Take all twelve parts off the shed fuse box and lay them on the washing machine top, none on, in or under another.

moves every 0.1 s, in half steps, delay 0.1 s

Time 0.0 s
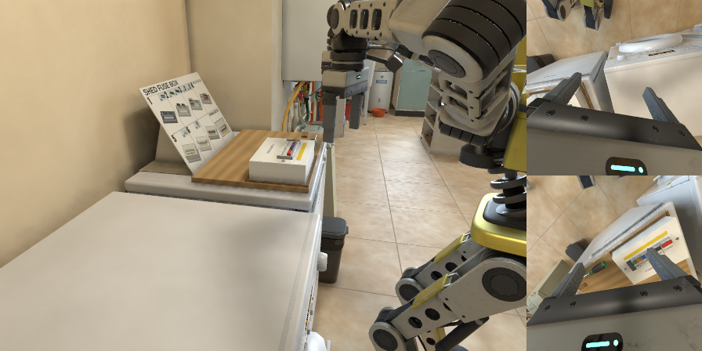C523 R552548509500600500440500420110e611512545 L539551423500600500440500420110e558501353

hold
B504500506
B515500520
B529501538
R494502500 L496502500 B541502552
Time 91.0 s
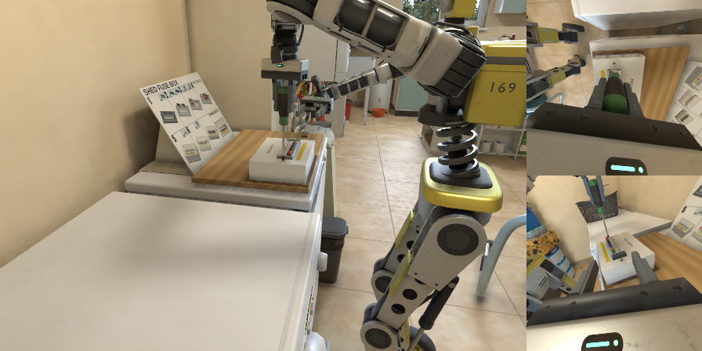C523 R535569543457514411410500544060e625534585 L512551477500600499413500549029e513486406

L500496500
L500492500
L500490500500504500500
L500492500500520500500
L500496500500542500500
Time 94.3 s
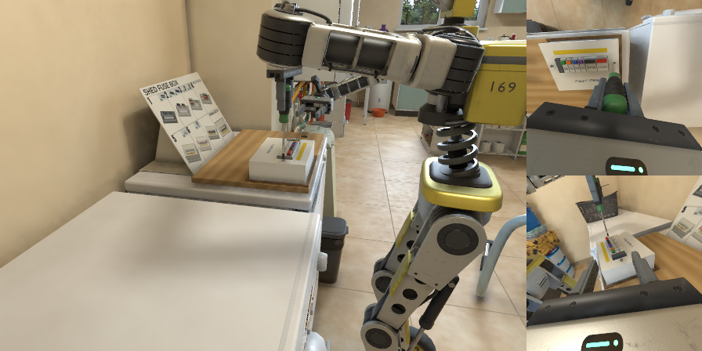C523 R535569543457514411410500544060e625534585 L512549477500600500451500413029e508504405

L500508500
L500510500
L500510500500496500500
L500506500500480500500
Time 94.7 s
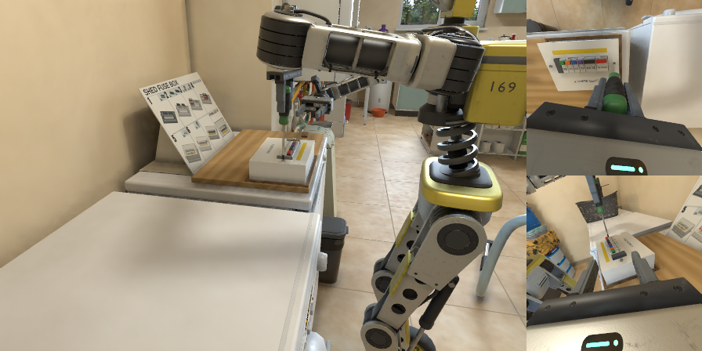C523 R535569543457514411410500544060e625534585 L512551477500600500451500413029e508504405

L500504500500460500500
L500504500500430500500
L500504500500404500500
L501504502500394500500e502488499
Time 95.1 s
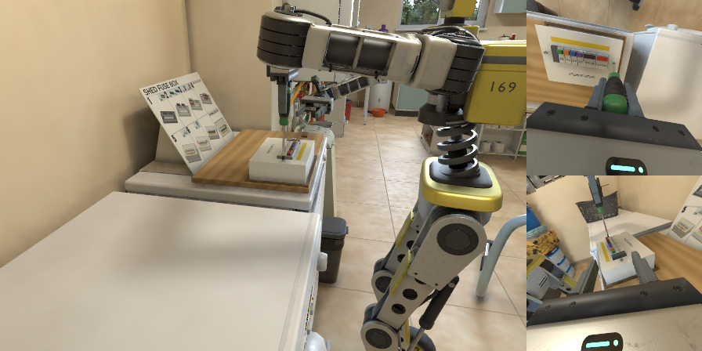C523 R535569543457514411410500544060e625534585 L512551477500600500488500401029e508504405

L501504502500392500500
L501504502500390500500
L501504502500390500500
L500504500500390500500e502488501
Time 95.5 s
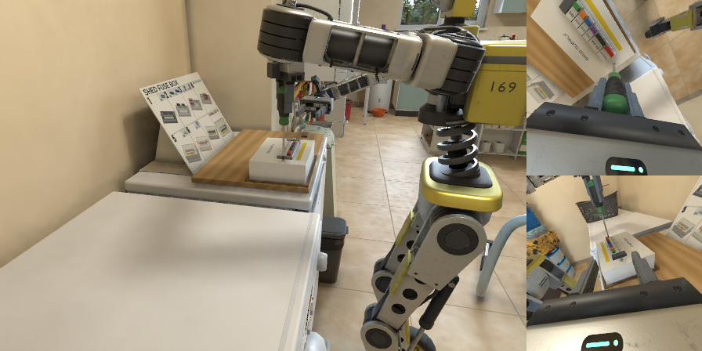C523 R535569543457514411410500544060e625534585 L512551477500600500554500416029e508502405

L498504501500392500500
L498504501500392500500
L498504501500390500500
L500504500500390500500e504484499
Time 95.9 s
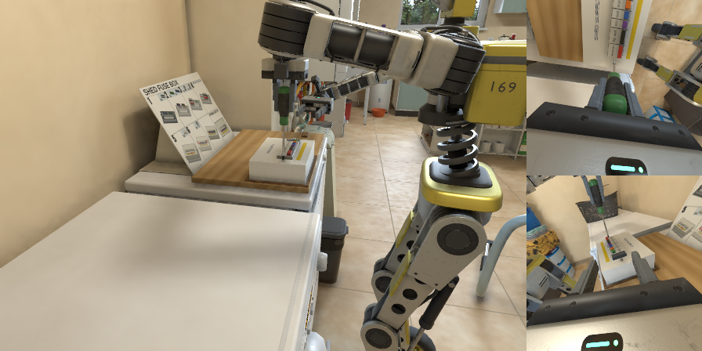C523 R535569543457514411410500544060e625534585 L512551477500600500599500488029e509499405

L500504500500390500500
L500504500500392500500
L498504501500392500500
L498504501500390500500
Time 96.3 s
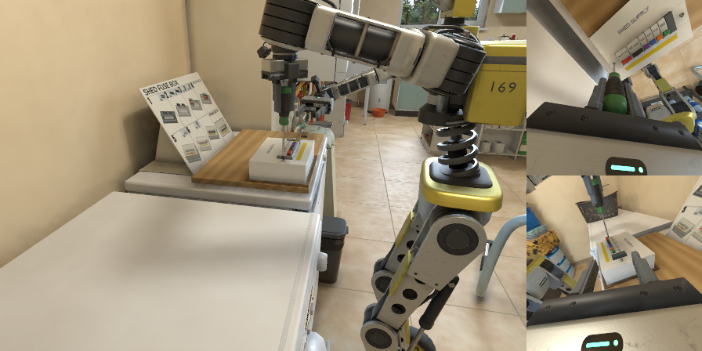C523 R535569543457514411410500544060e625534585 L512551477500600500578500562029e509496405

L500504500500390500500e506480498
L500504500500390500500
L500504500500392500500
L500504500500392500500
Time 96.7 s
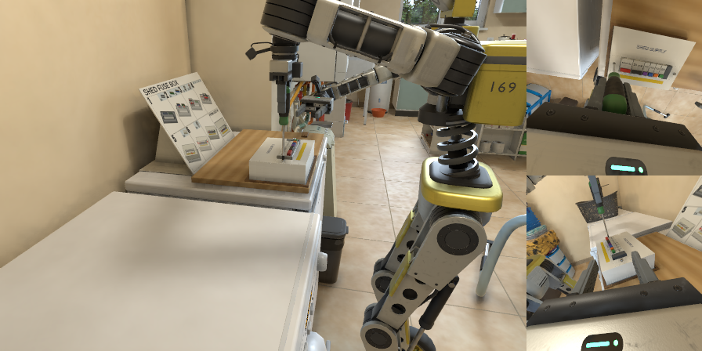C523 R535569543457514411410500544060e625534585 L512551477500600500520500598029e510493405

L499504498500390500500
L499504498500390500500
L499504498500396500500
L502504499500416500500
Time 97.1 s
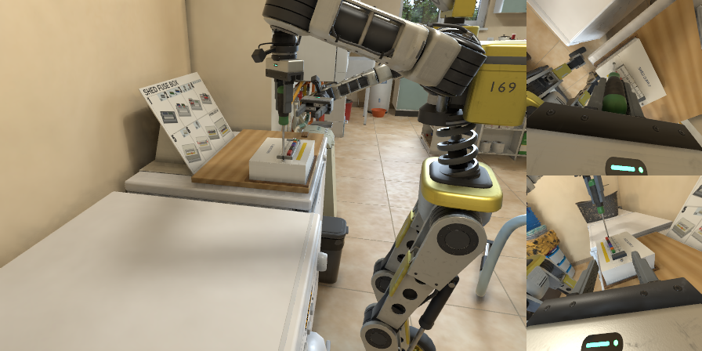C523 R535569543457514411410500544060e625534585 L512551477500600500436500577029e511490405

L502504499501440502500
L500504500500468500500
L500504500500488500500
hold
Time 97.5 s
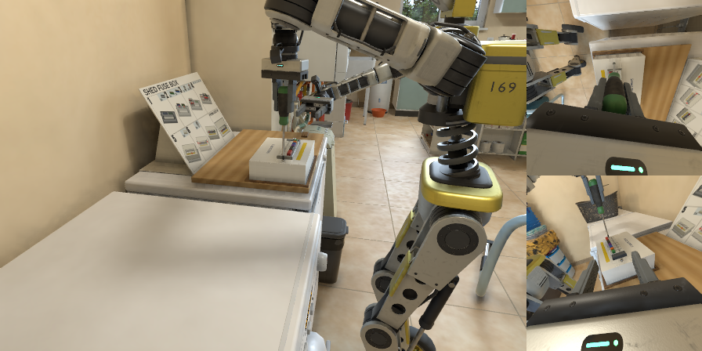C523 R535569543457514411410500544060e625534585 L512551477500600500413500550029e512489405

hold
L500500500
L500496500
L500492500
L500490500500502500500
